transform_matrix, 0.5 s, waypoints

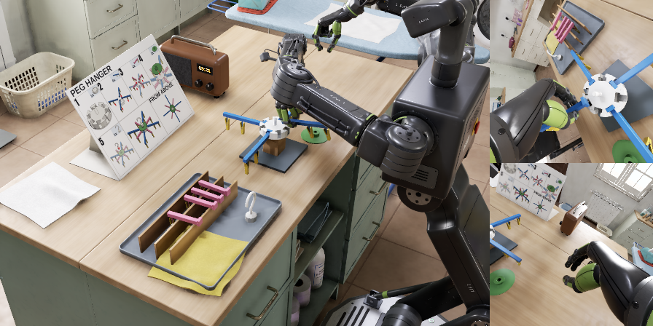R 486 -379 221, 0 26 -97, 99 12 3, 15, tips 15 31 125, 24 62 125, 6 62 125, -10 41 66, -21 39 59. L 432 -41 141, -27 -18 -95, 3 -98 18, 6, tips 15 -35 124, 24 -56 126, 7 -57 125, -10 -43 56, -22 -42 51. Base. Camera -228 1393 1162, 40 -69 -60, -87 -50 0
right matrix: -0.125 0.992 0.001 0.486 0.958 0.121 0.259 -0.379 0.257 0.033 -0.966 0.221; gripper: 0.015; thumb: 0.015 0.031 0.125; index: 0.024 0.062 0.125; middle: 0.006 0.062 0.125; ring: -0.010 0.041 0.066; little: -0.021 0.039 0.059
left matrix: 0.963 0.026 -0.267 0.432 -0.022 -0.984 -0.176 -0.041 -0.267 0.175 -0.948 0.141; gripper: 0.006; thumb: 0.015 -0.035 0.124; index: 0.024 -0.056 0.126; middle: 0.007 -0.057 0.125; ring: -0.010 -0.043 0.056; little: -0.022 -0.042 0.051
base: 0.000 0.000 0.000

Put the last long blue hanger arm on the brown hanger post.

right matrix: -0.125 0.992 0.001 0.486 0.959 0.121 0.258 -0.379 0.256 0.033 -0.966 0.221; gripper: 0.016
left matrix: 0.958 0.043 -0.283 0.428 0.009 -0.993 -0.121 -0.040 -0.287 0.114 -0.951 0.135; gripper: 0.000; thumb: 0.018 -0.061 0.112; index: 0.021 -0.044 0.120; middle: 0.005 -0.044 0.119; little: -0.021 -0.041 0.051
